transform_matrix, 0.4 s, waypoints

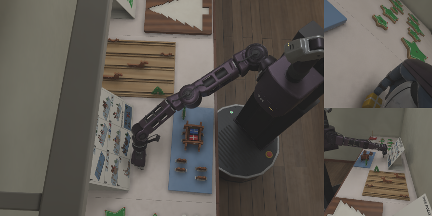R 668 -156 17, -1 0 -100, 67 74 0, 16, tips 13 19 104, 13 59 105, 5 37 62, -8 34 55, -18 33 50. Base. Camera 783 136 1485, -22 -29 -93, -80 60 0
matrix: -0.738 0.675 -0.006 0.668 0.675 0.738 0.002 -0.156 0.005 -0.003 -1.000 0.017; gripper: 0.016; thumb: 0.013 0.019 0.104; index: 0.013 0.059 0.105; middle: 0.005 0.037 0.062; ring: -0.008 0.034 0.055; little: -0.018 0.033 0.050
base: 0.000 0.000 0.000

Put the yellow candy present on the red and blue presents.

matrix: -0.738 0.675 -0.006 0.668 0.675 0.738 0.001 -0.156 0.005 -0.003 -1.000 0.017; gripper: 0.009; thumb: 0.013 0.024 0.104; index: 0.013 0.054 0.105; little: -0.017 0.033 0.049
